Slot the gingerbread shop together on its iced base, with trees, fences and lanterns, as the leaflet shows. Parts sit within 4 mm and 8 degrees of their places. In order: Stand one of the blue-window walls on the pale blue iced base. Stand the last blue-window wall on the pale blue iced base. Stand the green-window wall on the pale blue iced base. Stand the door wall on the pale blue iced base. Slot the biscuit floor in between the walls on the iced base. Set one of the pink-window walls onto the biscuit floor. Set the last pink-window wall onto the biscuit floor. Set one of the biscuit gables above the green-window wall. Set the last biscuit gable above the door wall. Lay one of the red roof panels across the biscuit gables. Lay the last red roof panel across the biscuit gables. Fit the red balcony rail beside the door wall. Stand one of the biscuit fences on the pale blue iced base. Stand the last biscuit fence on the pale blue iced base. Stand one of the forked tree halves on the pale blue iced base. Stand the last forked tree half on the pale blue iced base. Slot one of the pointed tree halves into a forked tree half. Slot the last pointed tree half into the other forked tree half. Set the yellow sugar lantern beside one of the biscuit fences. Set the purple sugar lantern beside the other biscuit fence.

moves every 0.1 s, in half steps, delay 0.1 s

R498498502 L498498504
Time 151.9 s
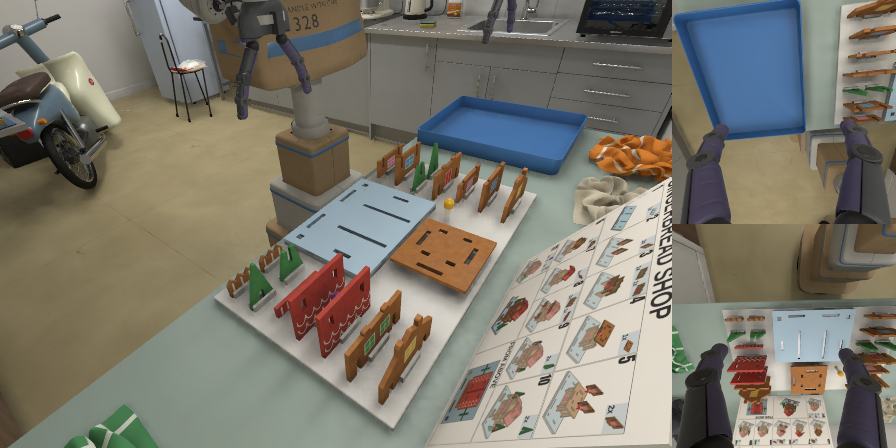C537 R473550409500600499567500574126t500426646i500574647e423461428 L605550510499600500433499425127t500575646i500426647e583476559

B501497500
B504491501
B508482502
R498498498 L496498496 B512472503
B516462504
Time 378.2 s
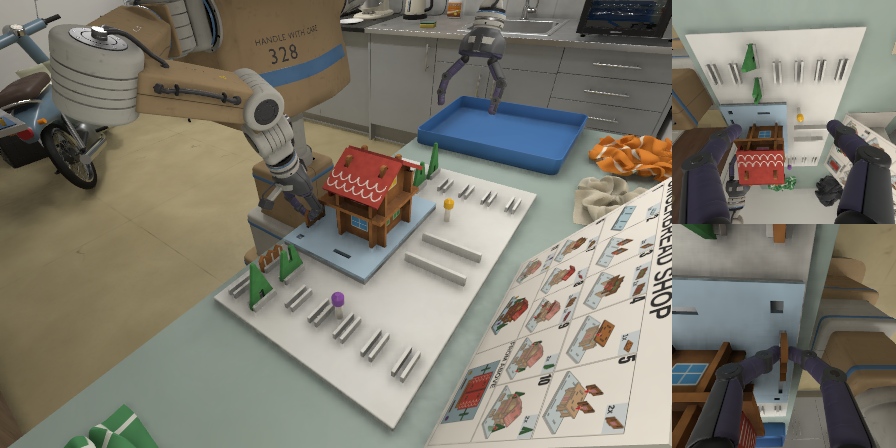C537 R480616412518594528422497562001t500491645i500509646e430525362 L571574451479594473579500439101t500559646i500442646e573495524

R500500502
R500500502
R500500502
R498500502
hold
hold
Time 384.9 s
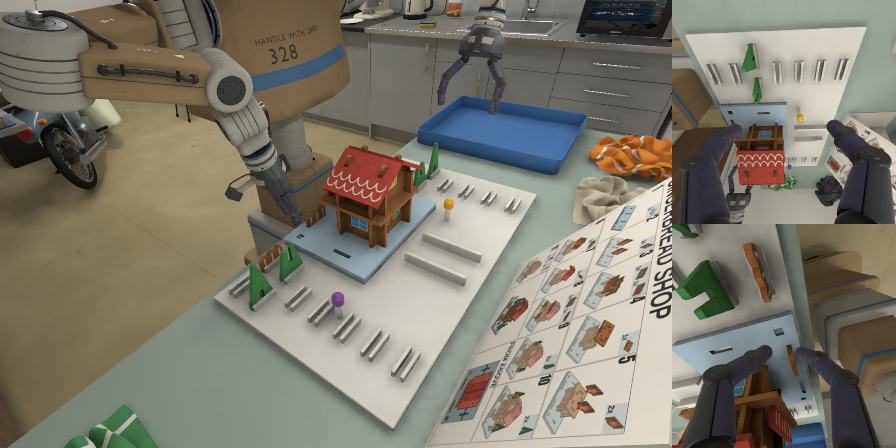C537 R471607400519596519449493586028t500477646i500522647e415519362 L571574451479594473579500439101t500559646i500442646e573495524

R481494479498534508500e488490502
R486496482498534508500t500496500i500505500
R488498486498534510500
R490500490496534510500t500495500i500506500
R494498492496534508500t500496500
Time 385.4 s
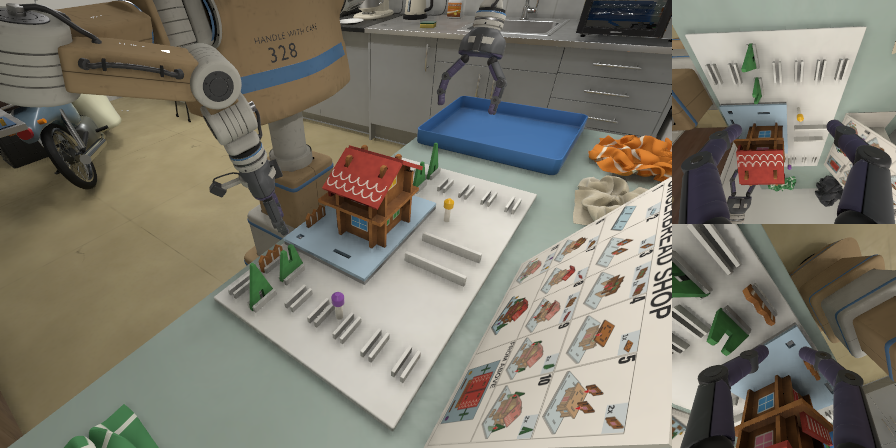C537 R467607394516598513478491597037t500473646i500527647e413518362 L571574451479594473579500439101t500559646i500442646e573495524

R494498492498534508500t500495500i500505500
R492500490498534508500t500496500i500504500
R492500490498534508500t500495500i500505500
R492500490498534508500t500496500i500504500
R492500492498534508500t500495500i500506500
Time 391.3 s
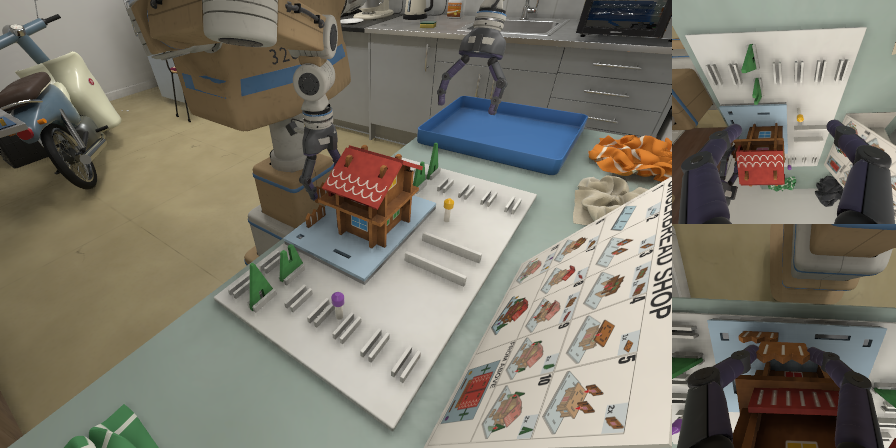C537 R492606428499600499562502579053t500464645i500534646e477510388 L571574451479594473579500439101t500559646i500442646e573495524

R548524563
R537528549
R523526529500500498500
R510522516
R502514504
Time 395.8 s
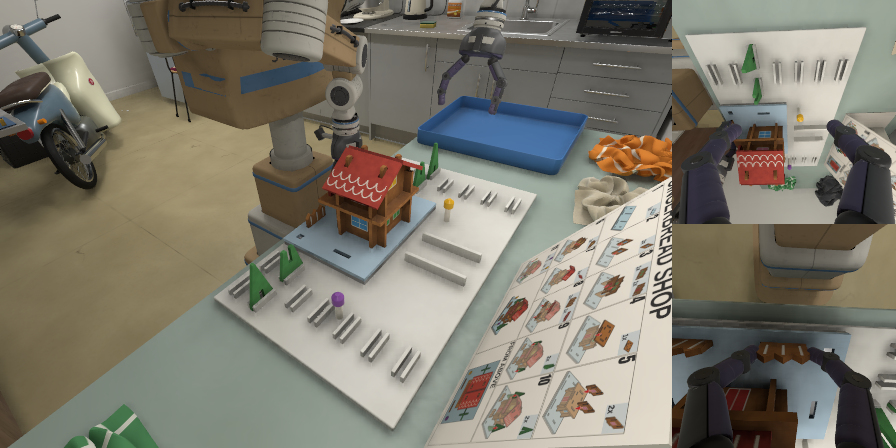C537 R502618441499600500562501579053t500464645i500534646e485520398 L571574452479594473579500439101t500559646i500442646e574495524

R498504500
R496502500
hold
hold
hold
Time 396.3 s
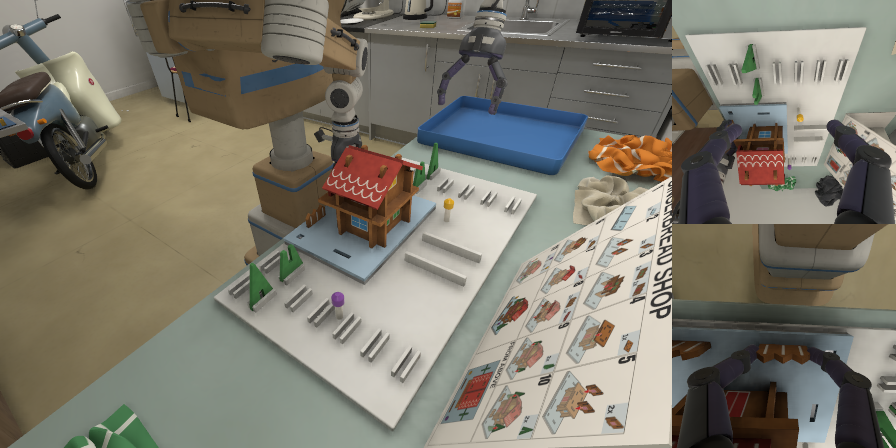C537 R502619441499600500562500579055t500463646i500534646e485521398 L571574452479594473579500439101t500559646i500442646e574495524

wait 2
Rt500513498i500480496
Rt500499500i500499500
Rt500498500i500502500
R498498498t500496500i500504500
Rt500491500i500510500
R498498500t500491500i500511500
Rt500495500i500507500
hold
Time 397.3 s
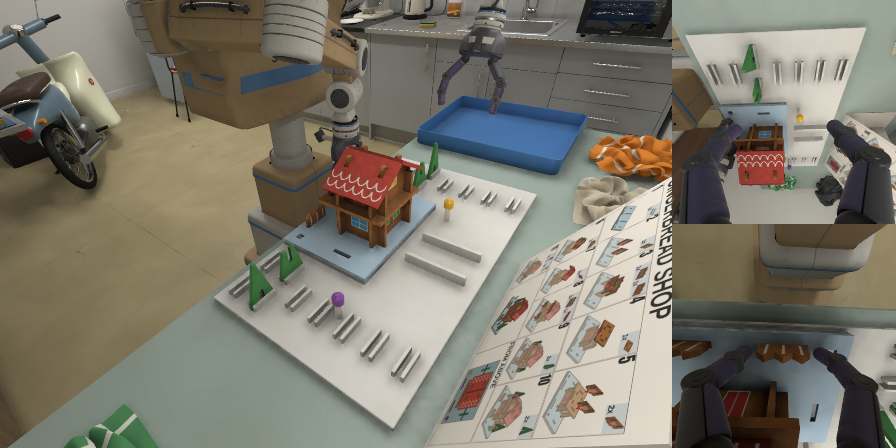C537 R502619441499600500562501579075t500453646i500545646e485521398 L571574452479594473579500439101t500559646i500442646e574495524

Rt500501500
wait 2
R498490500 L494498500500496500500t500499499i500501500
R498482500 L492502500502490500500t500498500i500502501
R496472500e498474498 L488506500502480500500t500494500i500507501
R494464500 L484508500502474500500t500497500i500504500
R494458494 L480510501504468500500t500494501i500510501
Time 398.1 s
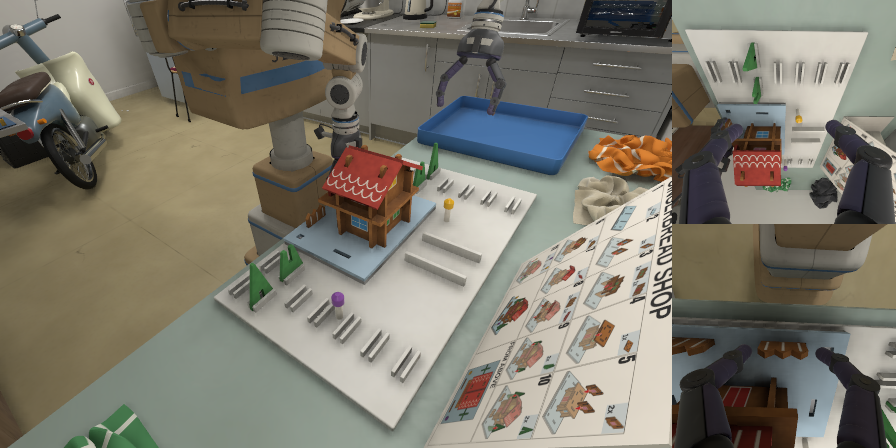C537 R502615441499600500562500579075t500454646i500545646e485517398 L570575451481594472585501447094t500555646i500445647e574496525

R490456486t500501500i500499500 L480512501504466500500t500499500i500502500
R477464469t500505500i500493500 L478512499504466500500t500499500i500505500
R461474451t500504500i500496500 L478512499504466500500t500493500i500513499
R448484435500500498500t500507500i500490500 L480512499506466500500t500500499i500502500
R440488426t500500501i500499500 L480512499504464500500t500492500i500510500
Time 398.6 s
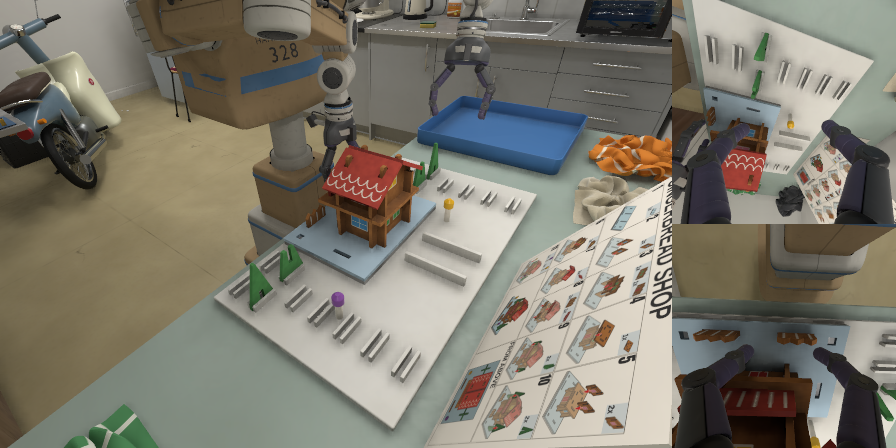C537 R497607433499600500562500579067t500458646i500541646e477511388 L565579451490595471597502474077t500550647i500456647e575498524

R436490420498500500500t500504500i500494500 L480512499504464500500t500500499i500494500
R436490420t500501500i500499500e422486436 L480512501504466500500t500497500i500497499
R440490422498500500500i500501500 L480512501504466502500
R442488420498500498500i500499500 L480512501504466502500t500497500i500501499
R448488419496500498500t500502500i500500501 L482514501504466500500t500497500i500506500
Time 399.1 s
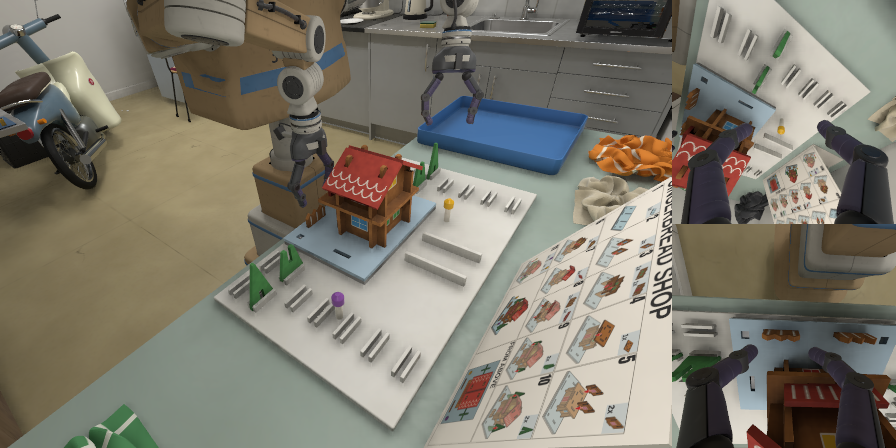C537 R481604413501600500561500579060t500461646i500537647e455508371 L561582451498596473600504506077t500547646i500454646e574500520

R454486417496502496500t500501500i500499500 L482514501504466500500t500497500i500503500
R458486413496502496500t500504500i500494499 L482514501504466500500t500494500i500510500
R461488409494500494500t500503500i500498499 L482512501504466500500t500497500i500502500
R476494413490500490500t500505500i500493499e408504487 L482512501506466500500t500496500i500507500e485502468
R492500422488500488500t500501500i500501500 L482514503506466502500t500500501i500501500
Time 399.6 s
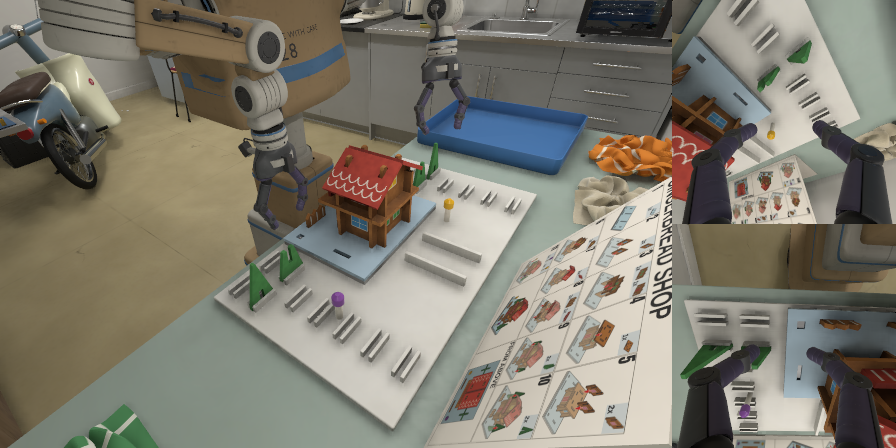C537 R470602390506600496562499579052t500465646i500534646e427509363 L557586450506597477593503535063t500541646i500462646e572502513

R508508438488500488500 L482514503504464500500t500498500i500500501
R515516456490500490500 L482512503504466500500t500499500i500501500
R511524478 L484512502504466500500t500496499i500506499e481496467
R506530492496500496500 L482514501504466502500t500496500i500503500e475490467
R500528500 L482514501504466500500t500494499i500508499
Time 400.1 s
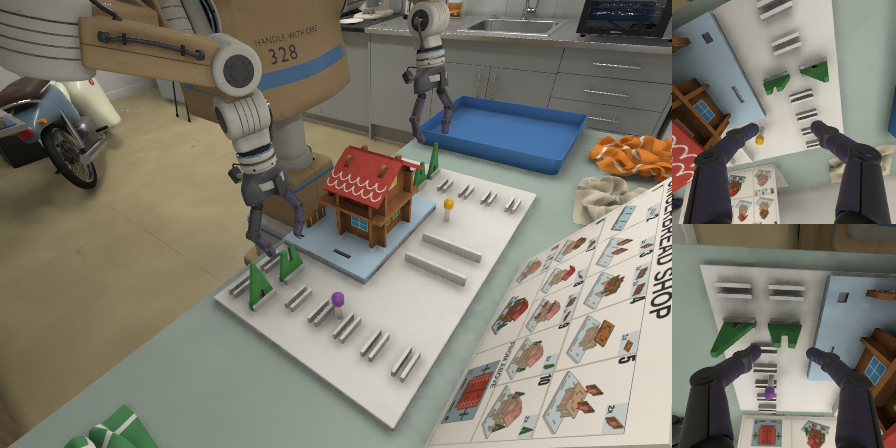C537 R472606377513599489562500579052t500465646i500534646e422513362 L553590450512598484578501563056t500538646i500465646e567502505

R498526502 L484516502504468500500t500497500i500500501
R498518504 L486518502502474500500i500499500
R500512504 L486526504502482500500
L486534504502490500500
L488538504
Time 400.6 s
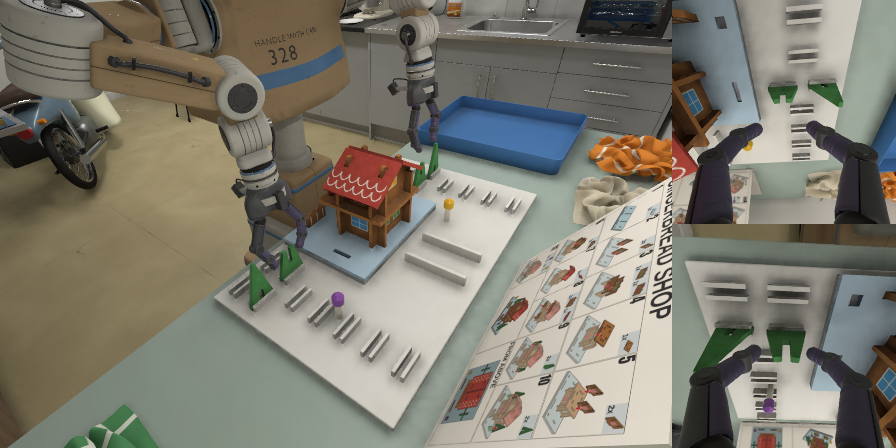C537 R472612377514598488562501579052t500465646i500534646e422516362 L549596450515598490562499579052t500534646i500466646e564506499

L490540504
L492538504
L496534502
L498530502
L498528502
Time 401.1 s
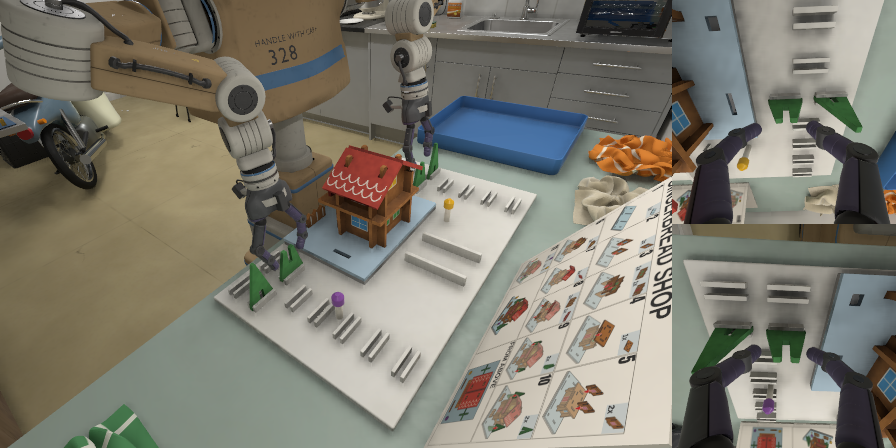C537 R472612377514598488562501579052t500465646i500534646e422516362 L547607450514598490561499579052t500534646i500466646e563513497

L498526504
L498518504
L500510502
L500504502e498496498
hold
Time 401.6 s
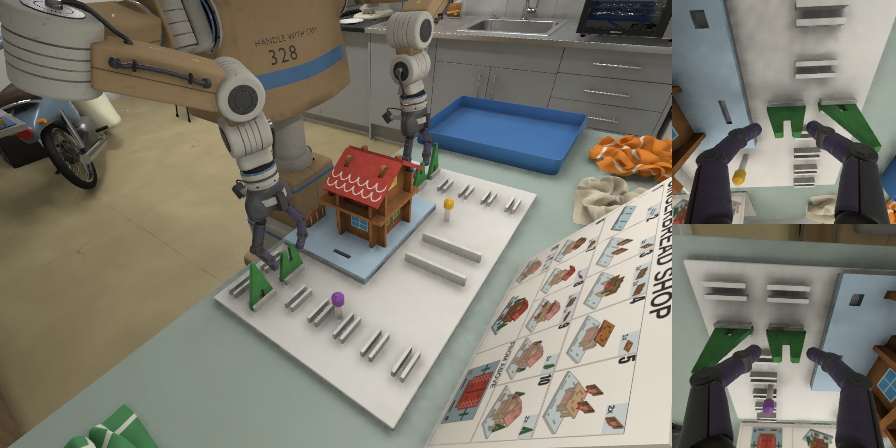C537 R472612377514598488562501579052t500465646i500534646e422517362 L547612450514598490561499579052t500534646i500466646e563516496

hold
hold
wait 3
R500496506
L498498504
hold
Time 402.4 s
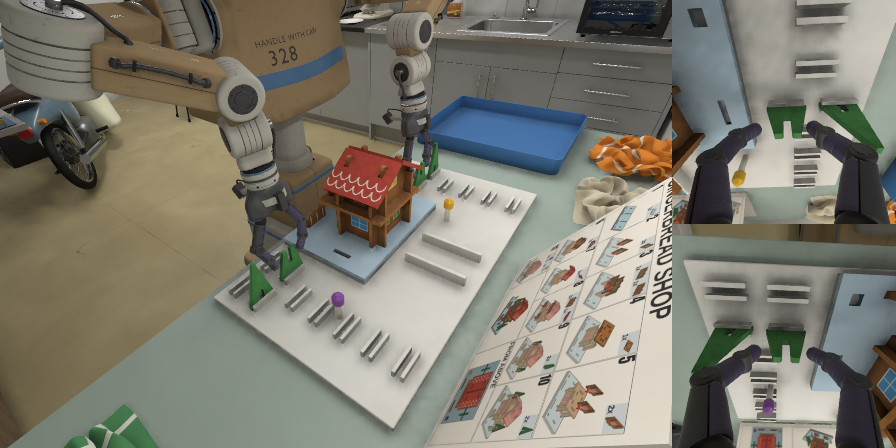C537 R472612377514598488562500579052t500465646i500534646e422517362 L547612450514598490561499579052t500534646i500466646e563515496

hold
R500498504 L500496504
hold
Rt500502500i500497500
R500496504t500510498i500485497
Rt500505500i500496500
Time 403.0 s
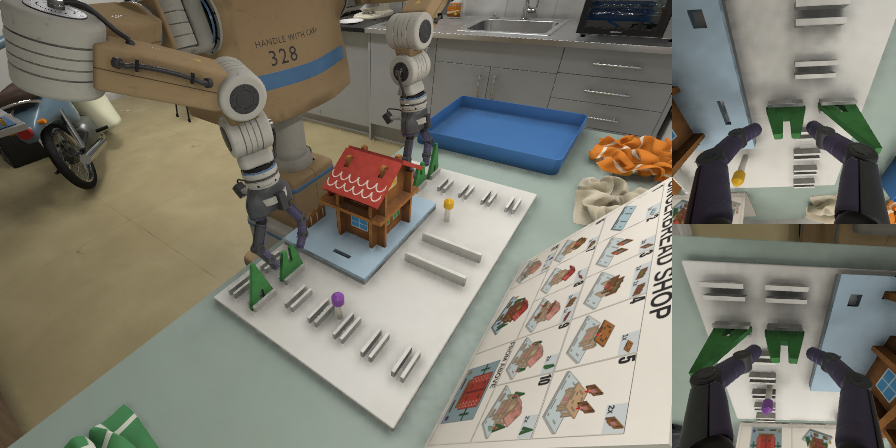C537 R472612377514598488562501579046t500468646i500531646e423517362 L547612450514598490561499579052t500534646i500466646e563515496

R500496504t500504501i500496501
Rt500503501i500498502
Rt500504500i500497501
Rt500505500i500495500
Rt500505500i500495500
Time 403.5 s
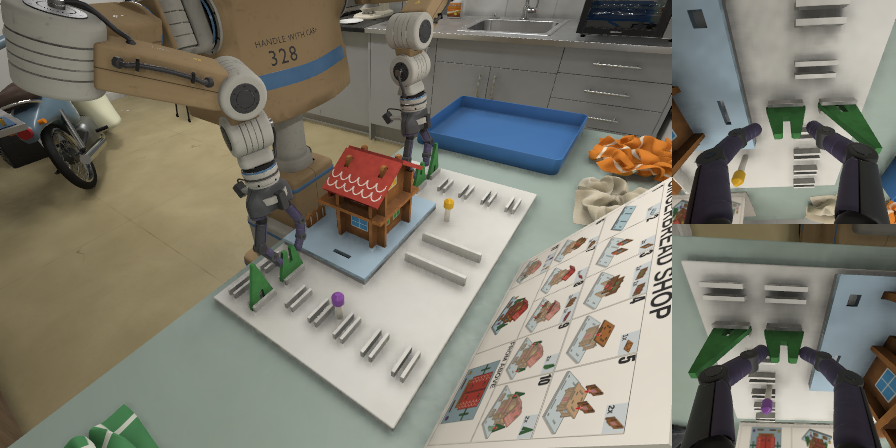C537 R472612378514598488562501579033t500475646i500525647e423517362 L547612450514598490561499579052t500534646i500466646e563515496

Rt500508498i500487497
Rt500516494i500475490
R500498504t500524489i500465483
Rt500523490
Rt500524490i500466484
R500496502
R500492502
R500486502
